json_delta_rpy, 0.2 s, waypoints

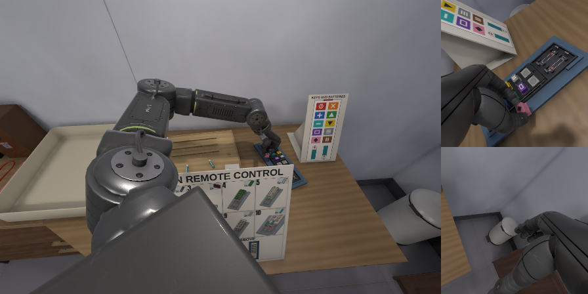R 505 -160 380, 0 0 -100, 100 0 0, 81, tips 13 -10 103, 18 89 104, 3 89 105, -11 90 102, -24 88 86. L 505 291 63, -20 -7 -98, -91 37 16, 5, tips 13 -26 104, 13 -50 105, 5 -38 53, -8 -35 47, -18 -35 43. Base. Head 53 49. Camera 100 63 599, 39 52 -76, 80 -61 0

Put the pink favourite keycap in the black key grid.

{"right": {"position": {"x": 0.2, "y": -0.4, "z": -0.2}, "rotation": {"roll": 0.1, "pitch": 0.1, "yaw": 0.0}}, "left": {"position": {"x": 24.5, "y": -44.9, "z": -4.7}, "rotation": {"roll": -0.9, "pitch": 2.8, "yaw": 6.5}, "grip": 0.00, "thumb": {"thumb_x": 0.8, "thumb_y": -12.1, "thumb_z": -4.0}, "index": {"index_x": 2.2, "index_y": 11.4, "index_z": -4.1}, "middle": {"middle_x": 0.0, "middle_y": -0.2, "middle_z": -0.2}, "ring": {"ring_x": 0.0, "ring_y": -0.2, "ring_z": -0.7}, "little": {"little_x": 0.2, "little_y": -0.2, "little_z": -0.2}}, "base": {"forward": 0.0, "left": 0.2, "turn_left": 0.0}}
